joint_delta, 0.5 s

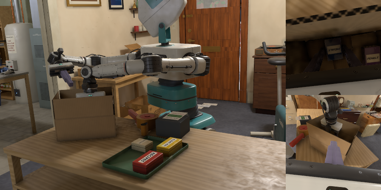R joints 82 50 -68 70 -40 78 -68, 559 -163 210, 5 91 -42, 100 -5 0, 0. L joints 98 7 -102 66 -89 90 117, 565 71 34, 11 19 -97, 86 -51 0, 64. Torso joints 309. Base. Camera 1144 1340 517, -55 -80 -24, -82 57 -6

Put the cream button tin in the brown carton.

L588486548452550594457500 B500500500
